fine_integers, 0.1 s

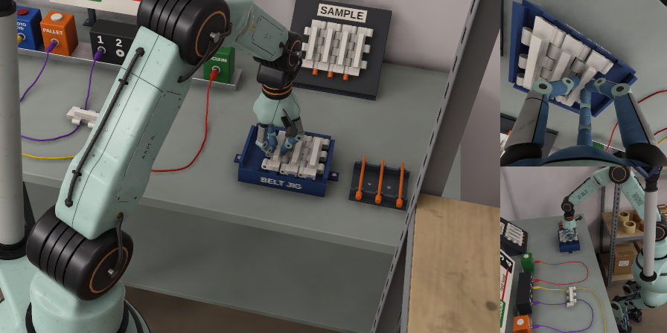R 453 195 70, 6 -3 -100, -72 69 -6, 7, tips 0 -15 146, 6 7 142, -6 7 143. Base. Camera -173 -670 1054, 39 60 -70, 86 -51 4
45279,19463,6969,-12116,28542,-782,670,0,-1528,14562,563,729,14230,-610,736,14265,0,0,0

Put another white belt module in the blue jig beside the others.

45262,19362,6703,-12120,28562,-781,0,0,70,13745,-468,-262,13452,484,-260,13380,1,-7,-1
